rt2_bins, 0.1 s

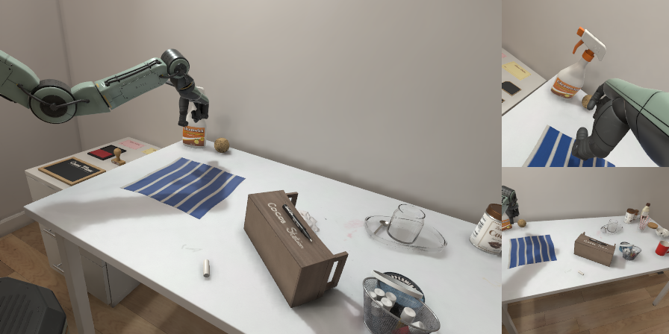R 769 247 155, 0 0 -100, 69 72 0, 27, tips 22 24 129, 22 89 130, 8 52 90, -13 48 80. Camera 619 -789 510, 33 83 -44, 94 -31 12

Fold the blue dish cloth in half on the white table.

0 128 128 125 128 128 128 193 128 128 128 128 128 128 128 128 128 128 128 128
